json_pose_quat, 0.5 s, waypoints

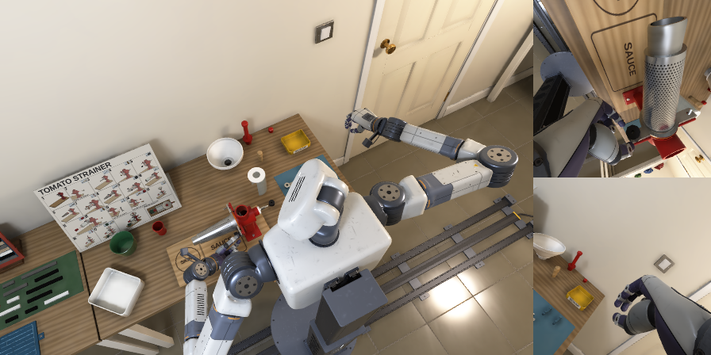R 477 -397 1124, 37 8 -93, 91 19 38, 8, tips 15 35 125, 23 59 125, 6 59 125, -10 40 66, -22 39 60. L 316 192 967, 39 -92 0, 2 1 100, 18, tips 16 -23 125, 15 -69 125, 6 -43 74, -10 -40 66, -21 -39 60. Base. Camera -215 212 2270, 48 -16 -86, -43 -90 -7
{"right": {"position": [0.477, -0.397, 1.124], "rotation": [0.121, 0.618, 0.762, 0.150], "gripper": 0.008, "thumb": [0.015, 0.035, 0.125], "index": [0.023, 0.059, 0.125], "middle": [0.006, 0.059, 0.125], "ring": [-0.010, 0.040, 0.066], "little": [-0.022, 0.039, 0.060]}, "left": {"position": [0.316, 0.192, 0.967], "rotation": [0.694, 0.692, 0.148, 0.133], "gripper": 0.018, "thumb": [0.016, -0.023, 0.125], "index": [0.015, -0.069, 0.125], "middle": [0.006, -0.043, 0.074], "ring": [-0.010, -0.040, 0.066], "little": [-0.021, -0.039, 0.060]}, "base": [0.000, 0.000, 0.000]}

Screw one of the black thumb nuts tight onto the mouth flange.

{"right": {"position": [0.476, -0.397, 1.124], "gripper": 0.009, "thumb": [0.016, 0.035, 0.125], "index": [0.024, 0.059, 0.125], "little": [-0.021, 0.039, 0.060]}, "left": {"position": [0.330, 0.193, 0.970], "rotation": [0.678, 0.700, 0.216, 0.065], "gripper": 0.022, "thumb": [0.014, -0.021, 0.124], "index": [0.014, -0.073, 0.126], "ring": [-0.010, -0.040, 0.065]}}
